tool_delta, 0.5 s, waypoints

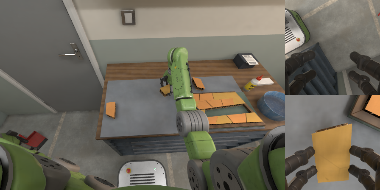R 165 617 463, 0 100 0, 46 0 -89, 54, tips 18 -35 147, 18 35 146, -18 35 146, -18 -35 146. L -533 599 101, 0 100 0, -90 0 44, 56, tips 18 36 147, 18 -36 146, -18 -36 147, -18 37 147. Base. Head -3 56. Camera 717, 0 83 56, 100 0 0

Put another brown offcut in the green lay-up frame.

R640630499499500517485t500510498i500486498m500486497r500513498 L500499499500500500501t500499500i500499500m500500500r500500500 B500500500
